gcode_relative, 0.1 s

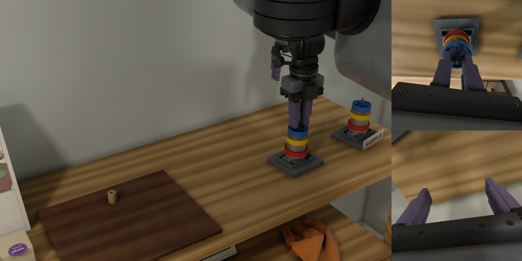R 618 -170 990, 0 0 -100, 0 100 0, 94. L 426 -68 948, 0 -1 -100, -1 -100 1, 22. Base. Camera -509 631 1549, 80 -35 -48, -41 -91 -1

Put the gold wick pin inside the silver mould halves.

T2 G91 G1 X-0.2 Y0.0 Z3.6
